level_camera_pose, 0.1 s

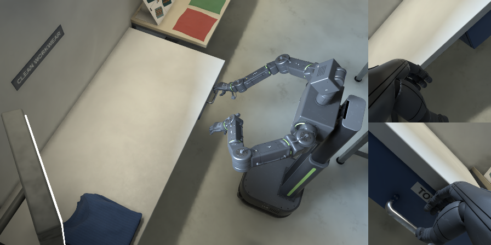R 287 1895 1291, -21 97 8, -90 -22 38, 30, tips 13 19 104, 18 59 105, 3 63 106, -10 60 102, -23 62 92. L 258 1747 918, 13 99 -5, 91 -14 -39, 58, tips 12 -4 104, 18 -75 105, 4 -74 105, -10 -75 102, -23 -77 91. Base. Camera 2641, 3 87 49, 100 -3 0
R572974573479597508410478538030t500500500i500500500m500500500r500500500l500500500 L564937479513599495591486461058t500500500i500500500m500500500r500500500l500500500 B500500500

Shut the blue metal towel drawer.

R575970572495600502408495539031t500501500m500501500l500501500 L565937479513599495591486461059t500501500
